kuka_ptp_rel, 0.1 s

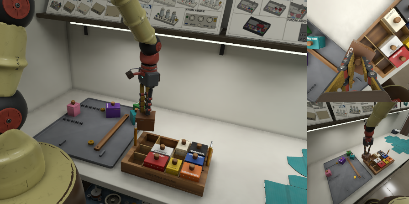R joints -10 16 33 89 0 42 28, 592 100 1049, 0 0 -100, -31 -95 0, 19. Torso joints 344. Base. Camera -55 -549 1545, 65 61 -45, 71 -70 6

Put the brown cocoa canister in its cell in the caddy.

PTP_REL {A1 1.98, A2 0.39, A3 -0.13, A4 -0.47, A5 0.11, A6 0.14, A7 1.15}
GRIP(0.0)
